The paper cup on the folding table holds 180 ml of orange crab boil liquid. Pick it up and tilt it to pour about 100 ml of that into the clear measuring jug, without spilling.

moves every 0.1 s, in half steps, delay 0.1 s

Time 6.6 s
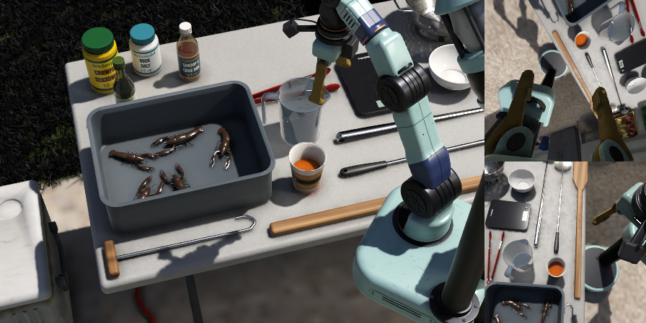C552 R538788522500600500551500586100e566757490

hold
R498508503503500499500
R494520510505500499500
R489540519512500500500
R484566528519502499500
R484586532525502500500
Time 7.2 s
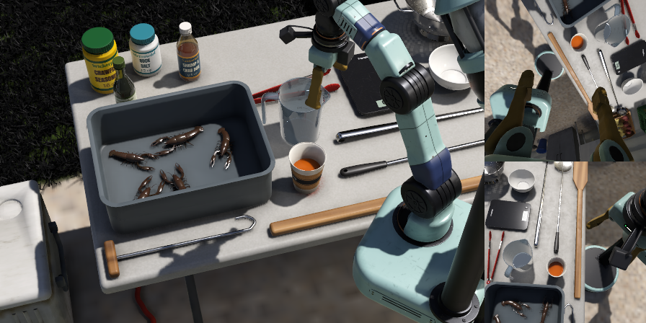C552 R536797526501600508552493585100e568755486

R486596533530500501500
R488600533529500502500
R493600533529502505500
R498602531526500508500
R501602526521496512500
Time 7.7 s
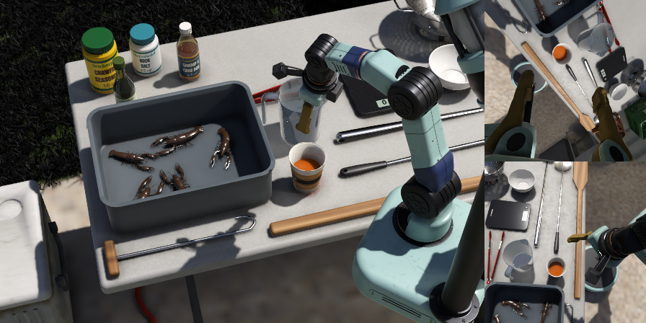C552 R534824535499595532553473580100e569754483

R504600521515494518500
R506598517509492524500
R513594514503492527500
R519590511500492528500
R526588508499492530500
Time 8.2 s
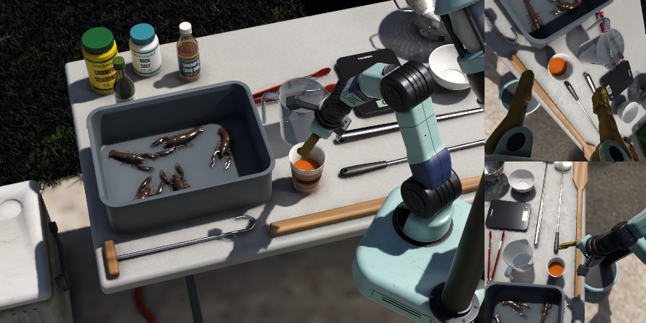C552 R537853540475589537553480583100e567757492

R529590505498492531500
R532584504496490532500
R535574504494488531500
R530554503494490527500
R521532503495494518500
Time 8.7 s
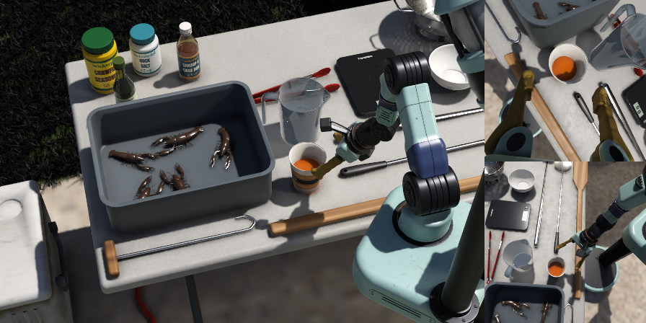C552 R545872541449581530548498588100e575773514

R513514501495496509500
hold
hold
hold
R493512505502500504500
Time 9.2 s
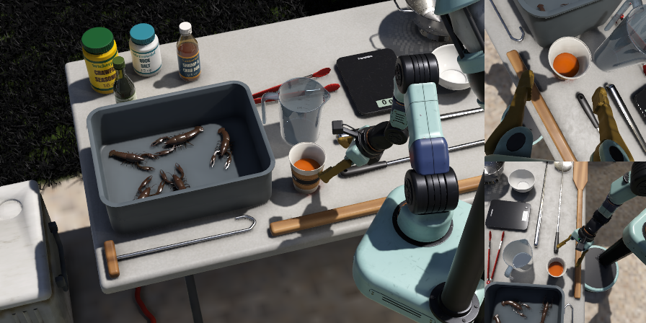C552 R546873541447580528547500588100e578776516

R481526510505500507500
R467544518508500514500
R457558524511500518500
R454562524510500519500
R458554522511502518490
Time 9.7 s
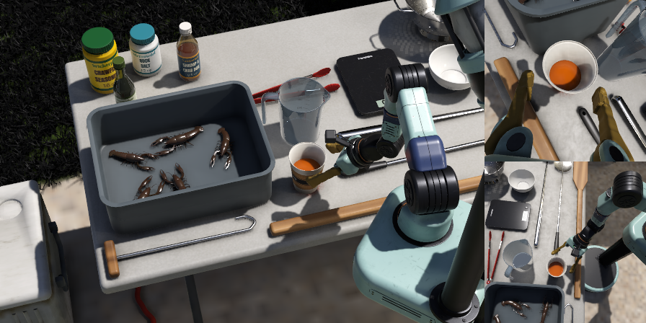C552 R535887547436569533546501589100e574793523

R471540515508502514500
R482524511505500507500
R491510504502500504500
R497504501
hold
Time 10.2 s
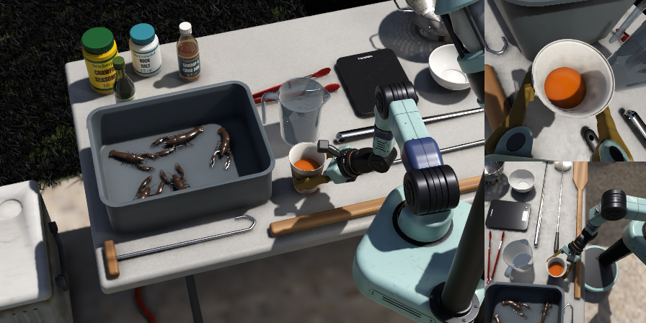C552 R532891548432564536547500588090e572803524

R500500500500500500484
hold
hold
hold
R500500500500500500490
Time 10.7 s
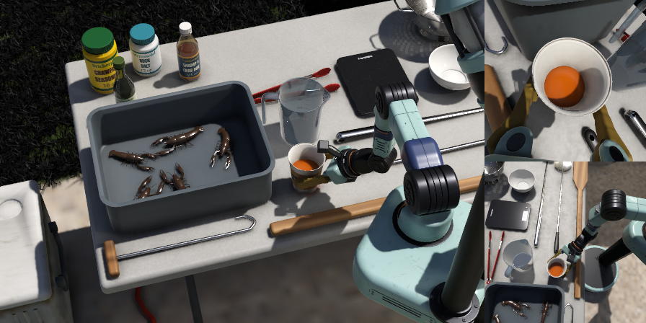C552 R532892548432564536547500588076e572803524

hold
hold
hold
hold
hold
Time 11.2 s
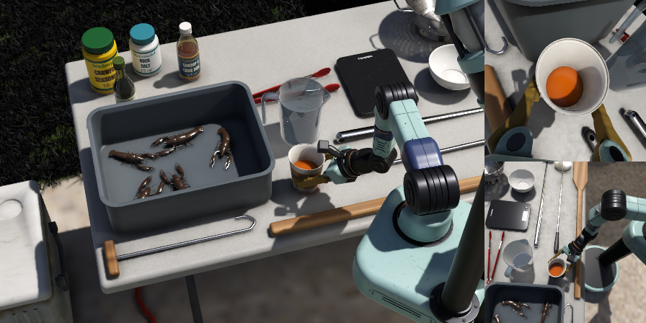C552 R532891548432564536547500588069e572803524

R502488504500504500500
R505472507501508498500
R513448517504514498500
R526430531506520497500
R541424546511526493500
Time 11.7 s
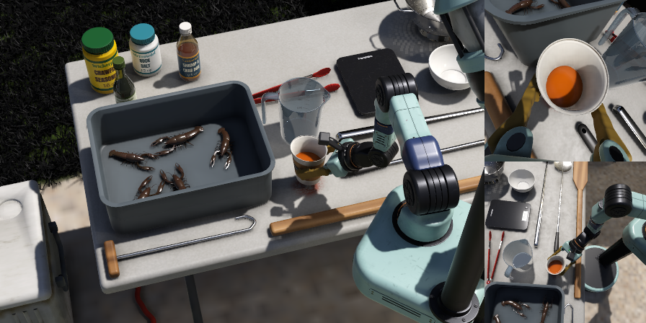C552 R536879553439565546557496582069e573793522

R551426556515526490500
R558432560519526488500
R559438559521526484500
R555446557520524481500
R551452556519522479500
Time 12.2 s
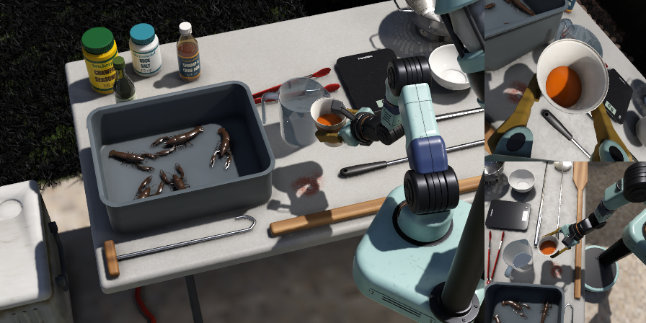C552 R551863568461562568572474565069e575778517

R543456561520522477500
R535458568520522477500
R524464571518522476500
R511472573518522476500
R499482571516518477500
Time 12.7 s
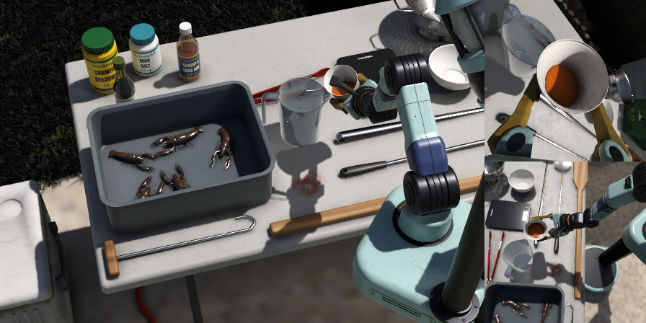C552 R557855585486556581574452546069e571776515

R489492567513516477500
R483500562512514479500
R480508555511512481500
R483508541509510484500
R488506525506506490500
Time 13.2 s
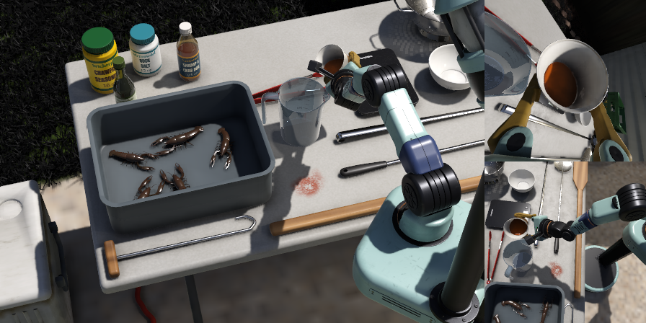C552 R553856601507549587568434531069e563788518

R494502510
hold
hold
hold
hold
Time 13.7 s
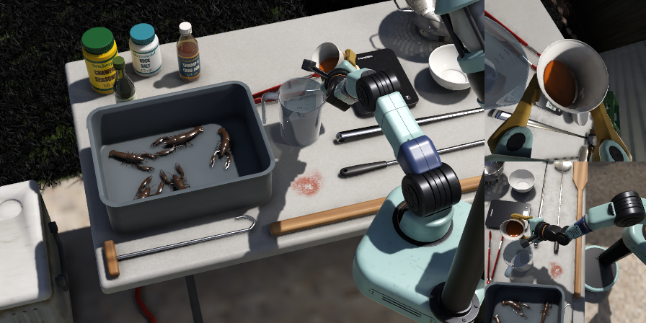C552 R553856602508548587568433531069e562790518

hold
hold
hold
hold
hold
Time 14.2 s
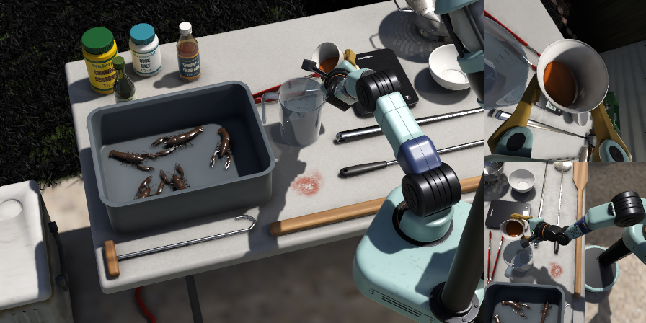C552 R553856602508548587568433531069e562790518

hold
R500500500503498499500
R499500502504496500500
R499498502505496503500
R500498500505496503500
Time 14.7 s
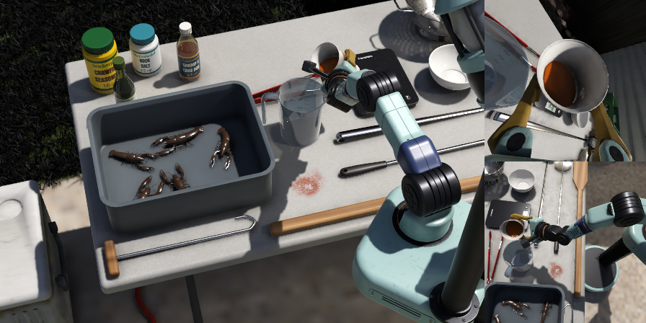C552 R553856602505546589568433531069e562791519

R498498499507498495500
R497498498508498486500
R493496496509500480500
R491496495508500477500
R490496494511500476500
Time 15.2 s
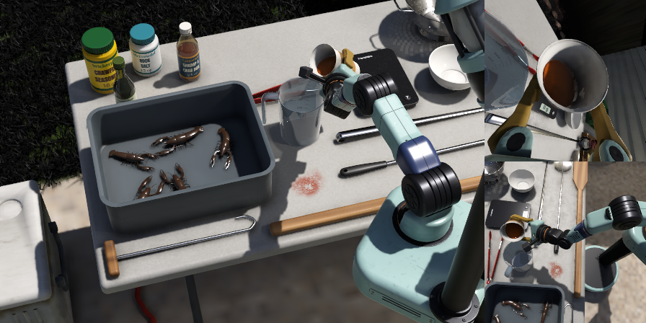C552 R551856602510539592558423526069e560793518

R490496494511500476500
R491496495509500480500
R493496496508500482500
R493498496507500483500
R495498497506500485500
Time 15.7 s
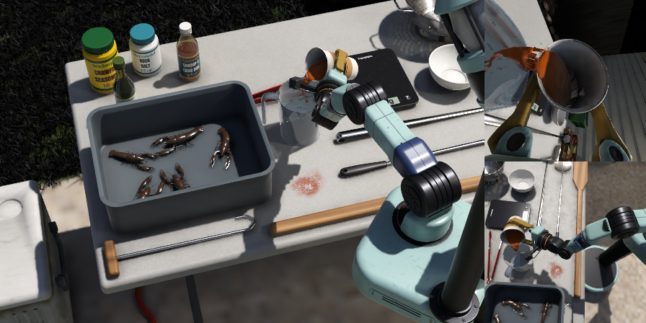C552 R549855600516527595541411519069e555798517

R498498499507500488500
R498496499506500490500
R498498499505500491500
R498498499504500493500
R498498499503500495500
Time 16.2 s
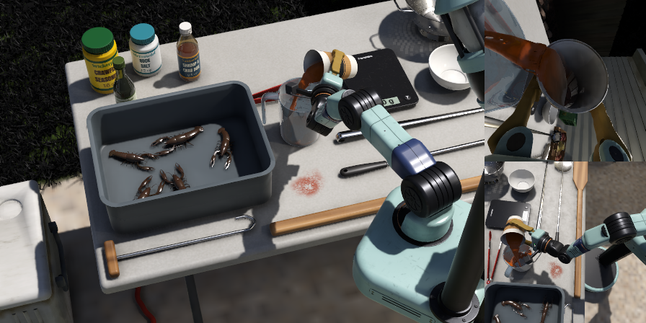C552 R548854600518522596534407515069e554801517

R500500500503500495500
R500500500
hold
hold
hold
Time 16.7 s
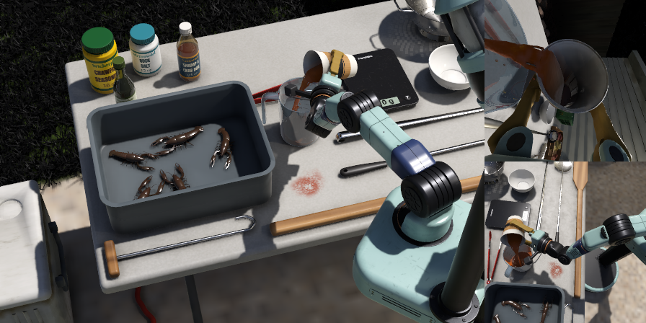C552 R548854600519520596532406514069e554803517

hold
hold
R502500501496500507500
R504500500491500516500
R508502502488500525500
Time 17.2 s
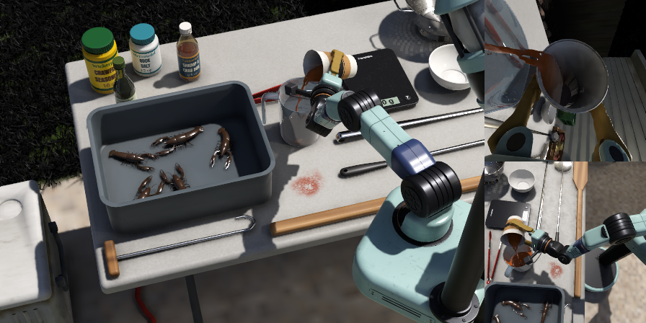C552 R549855600518524595537409517069e555800517

R511502504487500532500
R513504505485500535500
R515504506485500535500
R513502505488500530500
R510502503489500524500
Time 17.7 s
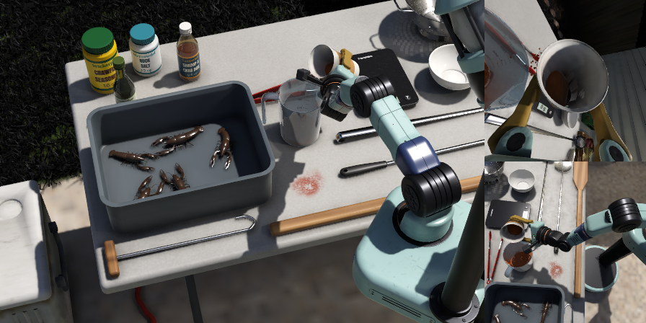C552 R552856602508541591562426528069e561792518

R505502503493500517500
R503500502495500509500
hold
hold
hold
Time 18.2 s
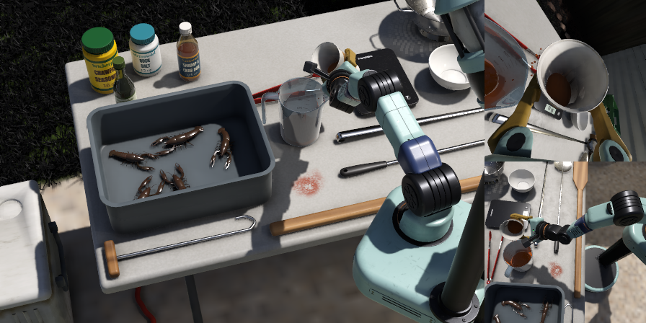C552 R553856602504545589568433531069e563791519

hold
hold
hold
hold
hold
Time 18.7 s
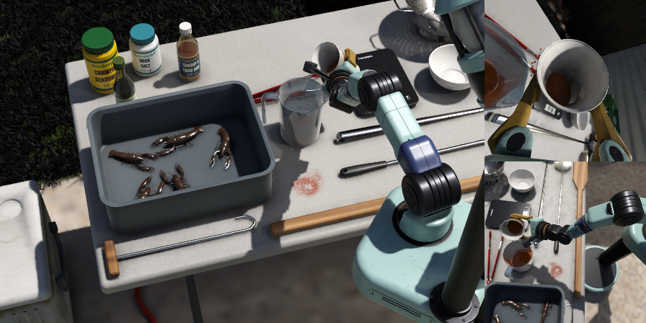C552 R553856602504545589567433531069e563791519

hold
R504496489500498504500
R508492474497496510500
R512488454494490515500
R517486438491486520500
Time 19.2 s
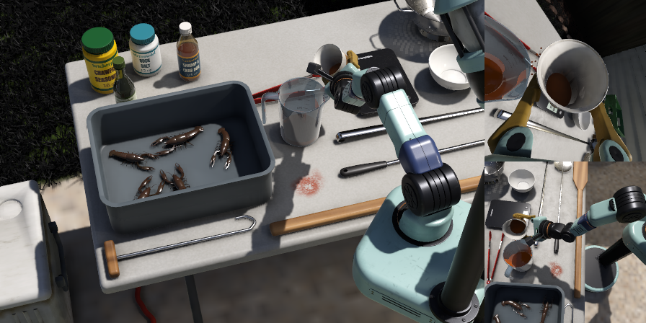C552 R554854597498547588570438535069e565785518

R515494426486484524500
R507504419483482525500
R494518421482480527500
R482530426482480527500
R470538432481478526500
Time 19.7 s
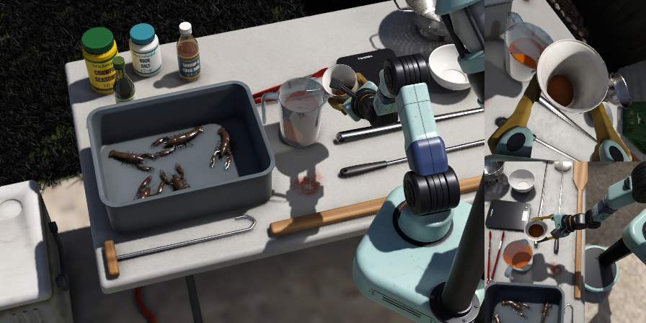C552 R554858575469556577575464556069e574776515

R462544437480478523500
R455550442480476523500
R449556444479474520500
R443564442478474518500
R441570439481472517500
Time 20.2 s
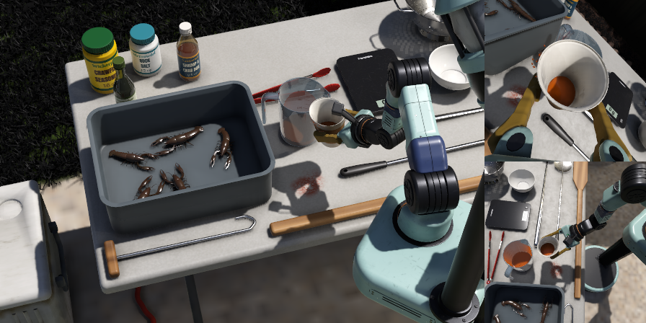C552 R542870561446560559566487574069e575785520

R445574439483472513500
R454576444486472508500
R470568460493476505500
R483554477496482502500
R493536489497488501500
